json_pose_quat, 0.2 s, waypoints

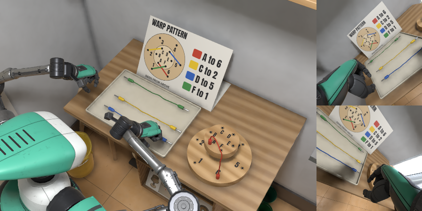R 465 -67 152, 1 -17 -98, 100 4 0, 12, tips 15 28 125, 15 66 126, 6 43 75, -10 40 66, -21 40 59. L 449 264 212, 0 0 -100, -100 -9 0, 12, tips 15 -28 124, 15 -65 126, 6 -44 74, -10 -40 66, -21 -39 60. Base. Camera 29 -645 1356, 38 45 -80, 72 -69 -5
{"right": {"position": [0.465, -0.067, 0.152], "rotation": [0.063, 0.692, 0.717, -0.060], "gripper": 0.012, "thumb": [0.015, 0.028, 0.125], "index": [0.015, 0.066, 0.126], "middle": [0.006, 0.043, 0.075], "ring": [-0.010, 0.040, 0.066], "little": [-0.021, 0.040, 0.059]}, "left": {"position": [0.449, 0.264, 0.212], "rotation": [0.000, -0.739, 0.674, -0.001], "gripper": 0.012, "thumb": [0.015, -0.028, 0.124], "index": [0.015, -0.065, 0.126], "middle": [0.006, -0.044, 0.074], "ring": [-0.010, -0.040, 0.066], "little": [-0.021, -0.039, 0.060]}, "base": [0.000, 0.000, 0.000]}

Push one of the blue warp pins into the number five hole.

{"right": {"position": [0.466, -0.067, 0.152], "rotation": [0.062, 0.692, 0.717, -0.058], "gripper": 0.011, "middle": [0.007, 0.043, 0.074], "little": [-0.021, 0.040, 0.058]}, "left": {"position": [0.450, 0.264, 0.211], "rotation": [-0.001, -0.739, 0.674, 0.000], "index": [0.015, -0.066, 0.125], "middle": [0.006, -0.043, 0.074]}, "base": [0.029, -0.001, 0.000]}
